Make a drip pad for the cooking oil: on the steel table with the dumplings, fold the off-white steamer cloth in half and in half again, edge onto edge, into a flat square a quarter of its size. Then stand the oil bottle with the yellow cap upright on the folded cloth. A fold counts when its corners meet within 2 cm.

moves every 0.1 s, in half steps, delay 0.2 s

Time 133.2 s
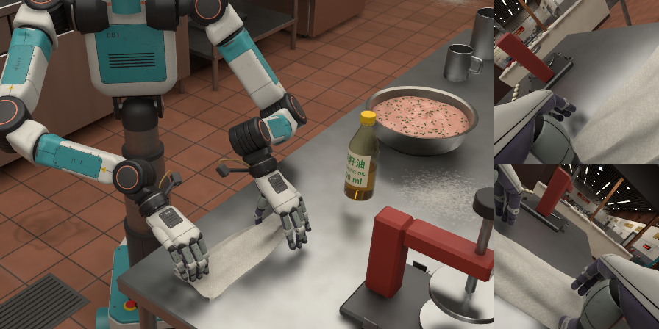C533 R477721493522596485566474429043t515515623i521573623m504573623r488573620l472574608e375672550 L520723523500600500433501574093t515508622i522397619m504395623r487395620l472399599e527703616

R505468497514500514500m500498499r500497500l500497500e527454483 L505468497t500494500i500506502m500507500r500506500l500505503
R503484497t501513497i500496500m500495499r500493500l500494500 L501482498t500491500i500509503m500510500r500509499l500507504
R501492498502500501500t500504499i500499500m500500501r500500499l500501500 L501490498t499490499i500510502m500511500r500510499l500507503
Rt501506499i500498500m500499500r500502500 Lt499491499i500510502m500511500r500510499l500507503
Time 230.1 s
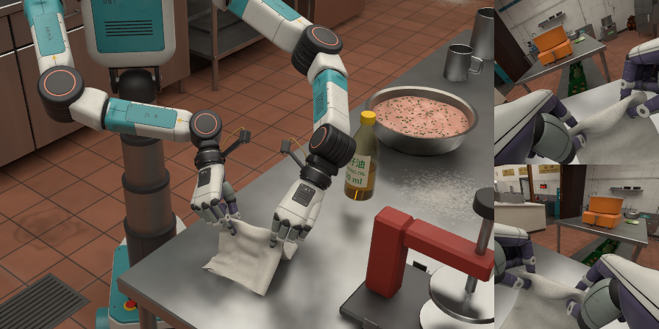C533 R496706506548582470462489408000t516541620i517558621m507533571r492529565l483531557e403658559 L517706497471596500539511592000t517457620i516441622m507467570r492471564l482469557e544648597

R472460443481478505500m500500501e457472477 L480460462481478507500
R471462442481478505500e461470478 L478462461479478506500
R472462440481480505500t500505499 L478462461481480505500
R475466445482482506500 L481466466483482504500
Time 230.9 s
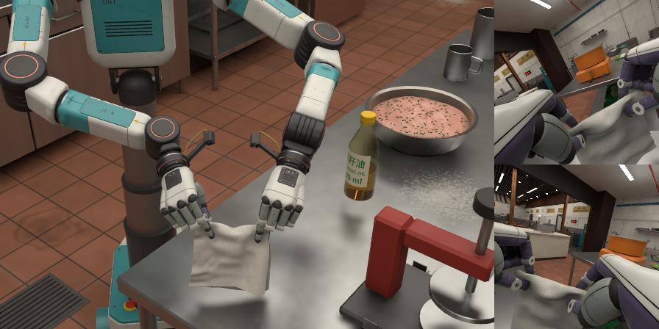C533 R485689481551577462492461408000t516543621i517558621m507533572r492529565l483531557e387646550 L509689479468588466509539592000t516456620i516441622m507467570r492471564l482469557e545646596

R498496499 Le501494498
hold
hold
hold
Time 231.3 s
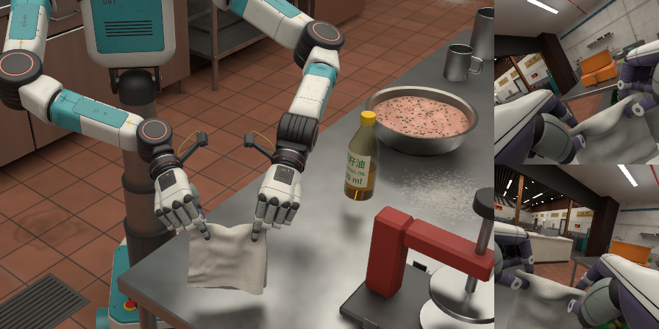C533 R484688479552577462494459409000t516543621i517558621m507533572r492529565l483531557e385645549 L507687477469587462506542591000t516456620i516441622m507467570r492471564l482469557e544645596

hold
hold
hold
hold
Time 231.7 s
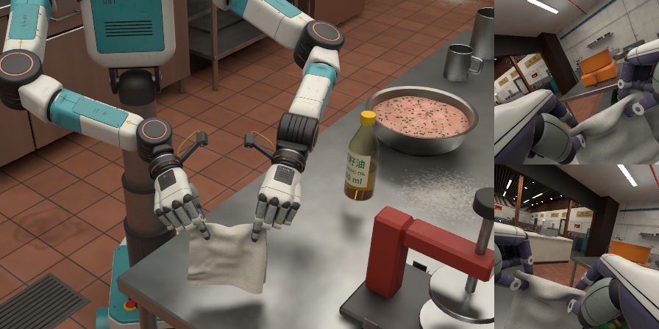C533 R484687479552577462494459409000t516543621i517558621m507533572r492529565l483531557e385645550 L507688478469587462506542591000t516456620i516441622m507467570r492471564l482469557e544645596

hold
hold
hold
hold
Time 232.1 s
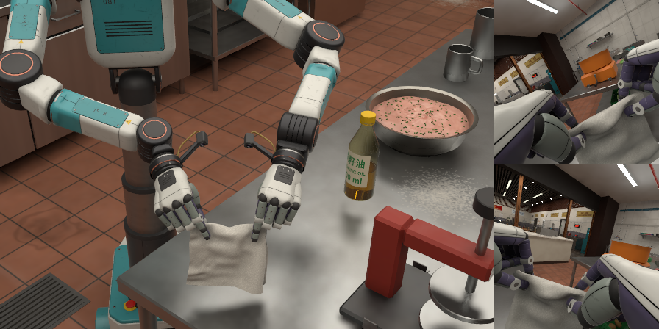C533 R484688479552577462494459409000t516543621i517558621m507533572r492529565l483531557e385645550 L507688478469587462506542591000t516456620i516441622m507467570r492471564l482469557e544645596

hold
hold
hold
hold
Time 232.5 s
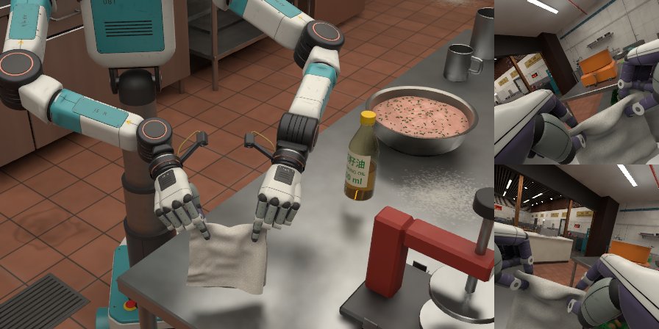C533 R484688479552577462494459409000t516543621i517558621m507533572r492529565l483531557e385645550 L507688478469587462506542591000t516456620i516441622m507467570r492471564l482469557e544645596

hold
hold
hold
hold
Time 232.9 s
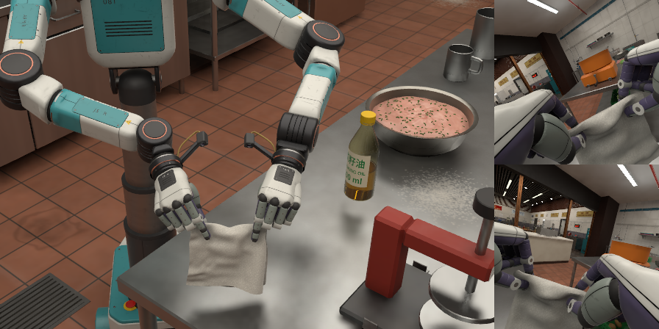C533 R484688479552577462494459409000t516543621i517558621m507533572r492529565l483531557e385645550 L507688478469587462506542591000t516456620i516441622m507467570r492471564l482469557e544645596

hold
hold
hold
hold
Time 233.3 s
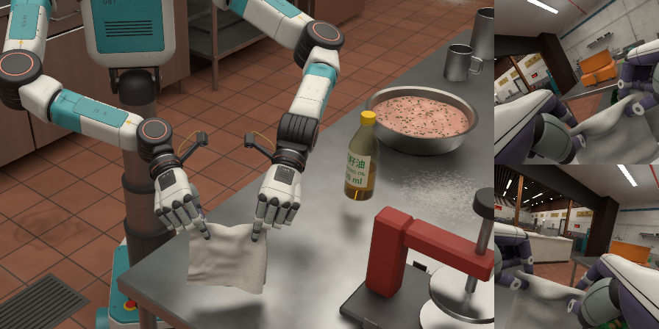C533 R484688479552577462494459409000t516543621i517558621m507533572r492529565l483531557e385645550 L507688478469587462506542591000t516456620i516441622m507467570r492471564l482469557e544645596

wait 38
R499504507497500500500 L501504506499498502500
R501508514 L501508514
R503516528497500500500e496512505 L501516527497500500500
R502522538496500499500e495518506 L502520538494500501500
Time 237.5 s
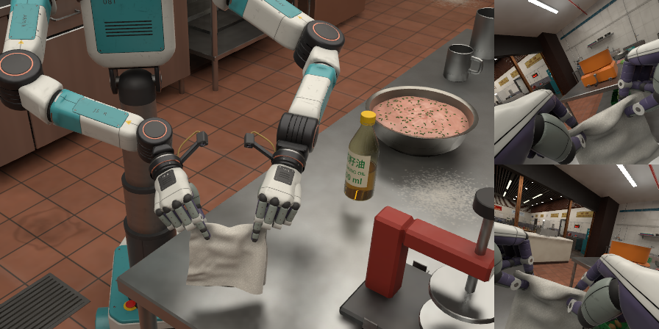C533 R484688479552576461494458410000t516543621i517558621m507533572r492529565l483531557e385645550 L508688478468587462506542591000t516456620i516441622m507467570r492471564l482469557e544646596

R501526545493500499500e492526509 L503526547494500501500
R503526549493500499500e493528512 L502526551494500501500
R503532552494500501500e496530515 L502530551493500502500
R503534552494500501500e500532516 L502534551493500502500
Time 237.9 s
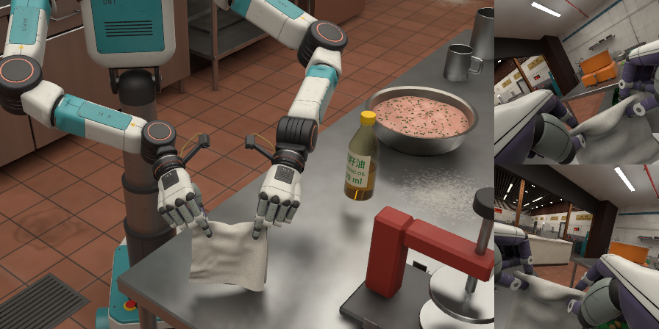C533 R484692487552575458494455411000t516543621i517558621m507533572r492529565l483531557e384649551 L508693485468586459505545589000t516456620i516441622m507467570r492471564l482469557e548649604

R505540551494500501500e502534517 L502542551494500501500
R503544549494500501500e503534518 L503544549494500501500
R503544549494500501500e503534521 L503544549494500501500
R503544549494500501500e506534524 L503544549494500501500
